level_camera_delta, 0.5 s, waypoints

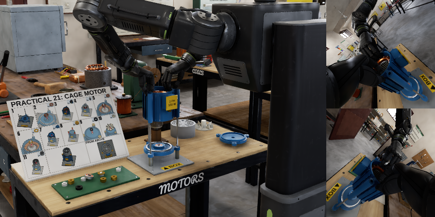R 32 367 1579, -21 98 -6, -87 -21 -45, 0, tips 13 36 104, 17 47 104, 4 46 106, -10 53 102, -23 45 92. L -59 365 1514, 11 98 16, -71 19 -68, 0, tips 11 -36 104, 17 -47 104, 0 -47 105, -11 -53 102, -23 -46 92. Base. Camera 1412, 0 27 96, 100 1 0

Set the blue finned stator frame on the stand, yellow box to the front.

R501536500500501500500t506528485i499489495m500486492r501495498l500500500 L500536499501499500500t507473486i500509496m504515491r501506498l500500500 B500500500
